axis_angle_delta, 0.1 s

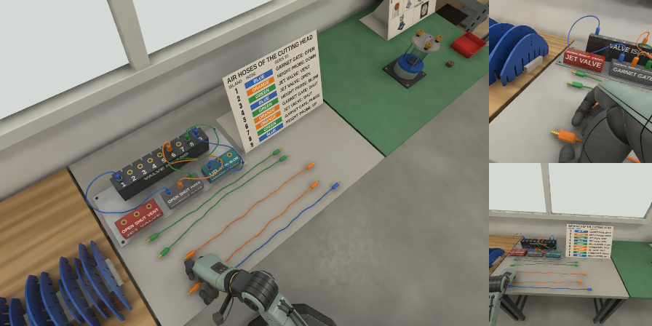R 492 205 3, -5 42 -91, 100 9 -1, 21, tips 22 28 129, 23 84 130, 8 52 90, -13 49 80. Base. Camera 384 187 948, 36 -30 -88, -52 -85 7

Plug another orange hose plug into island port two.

position: -0.1 0.3 -0.8; gripper: 1.2; thumb: 0.0 0.6 0.0; index: 0.0 -0.5 0.0; middle: 0.0 -0.1 0.0; ring: 0.0 0.0 -0.1
base: 0.0 0.0 0.0
